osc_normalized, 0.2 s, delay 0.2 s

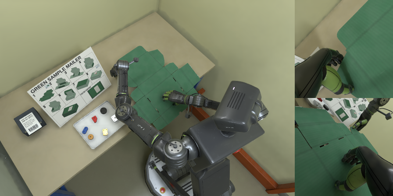R 379 -33 16, 30 8 -95, 72 63 28, 58, tips 14 10 125, 21 79 125, 4 87 125, -12 86 122, -28 87 109. L 654 177 60, -25 -6 -97, -96 -11 25, 70, tips 15 -4 124, 21 -89 125, 4 -89 125, -12 -90 122, -28 -92 108. Base. Camera -32 475 1280, 35 -28 -89, -48 -87 8

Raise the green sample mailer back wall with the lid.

[0.004, -0.005, -0.002, 0.000, 0.000, 0.000, 0.05, -0.006, -0.103, 0.019, 0.001, 0.052, 0.010, 0.001, 0.032, 0.004, 0.000, 0.000, 0.000, 0.000, 0.000, 0.000, -0.019, -0.033, -0.002, -0.010, 0.014, 0.000, -0.45, 0.000, 0.000, 0.000, 0.000, 0.000, 0.000, 0.000, 0.000, 0.000, 0.000, 0.000, 0.000, 0.000, 0.000, 0.000, 0.000, 0.000, 0.000]
